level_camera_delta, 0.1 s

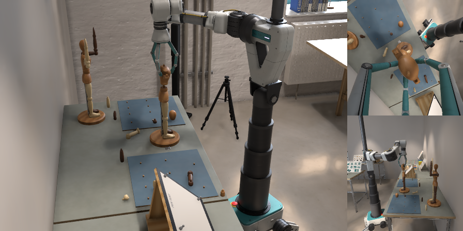R -53 695 1735, 3 100 -2, 66 -3 -75, 49, tips 0 -26 198, 33 20 200, -23 15 199. Base. Camera 1050, 0 47 88, 100 0 0

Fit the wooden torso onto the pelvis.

R499502500500502500485t501509498i466483489m521498495 B500500500
